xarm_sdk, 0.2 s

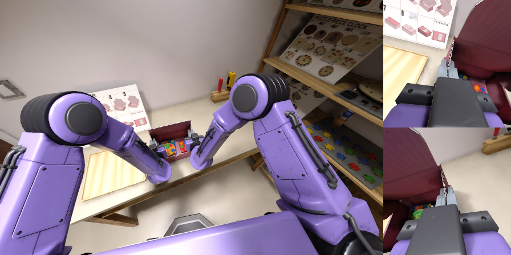R 550 -82 137, 94 6 -33, 4 -100 -6, 7. L 521 120 136, 92 21 -33, 24 -97 6, 6. Base. Camera 126 -13 692, 63 -11 -77, -17 -99 0
right.set_servo_cartesian([549.9, -81.7, 137.0, -169.6, -70.6, -7.3])
right.set_gripper_position(59)
left.set_servo_cartesian([520.6, 119.7, 135.9, 170.5, -70.5, 22.7])
left.set_gripper_position(58)
base.move(0.0, 0.0, 0.0)

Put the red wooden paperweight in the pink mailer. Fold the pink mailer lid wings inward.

right.set_servo_cartesian([547.2, -80.9, 131.2, -167.6, -73.3, -8.7])
right.set_gripper_position(40)
left.set_servo_cartesian([518.6, 118.9, 130.1, 167.8, -73.5, 25.3])
left.set_gripper_position(38)
